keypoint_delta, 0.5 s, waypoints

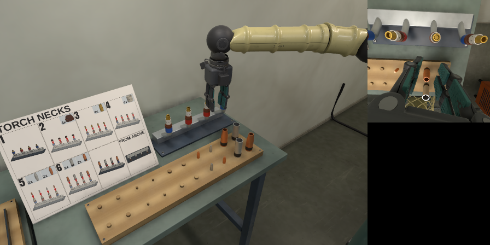R 110 488 804, 0 100 1, 94 0 35, 36. Camera 643, -1 58 81, 100 2 0

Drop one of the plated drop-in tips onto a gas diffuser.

R472577431510499497491500499
